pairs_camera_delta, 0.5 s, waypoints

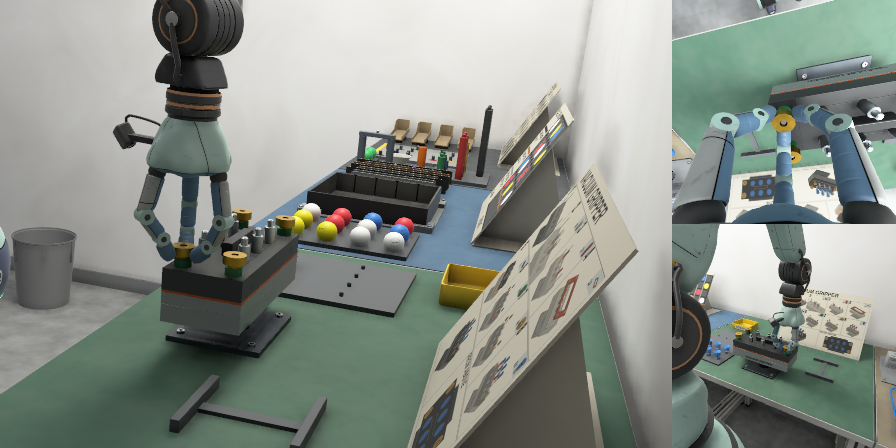R -172 27 935, -11 96 25, 80 -6 59, 20, tips 0 -18 146, 15 9 146, -15 9 146. Base. Camera 401, 10 -96 -24

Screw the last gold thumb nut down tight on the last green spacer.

position x=-1 y=-1 z=+0 rotation rx=-7.4 ry=+65.8 rz=+17.0 grip=-15 thumb thumb_x=+0 thumb_y=+14 thumb_z=-7 index index_x=-19 index_y=-12 index_z=-12 middle middle_x=+18 middle_y=-11 middle_z=-11
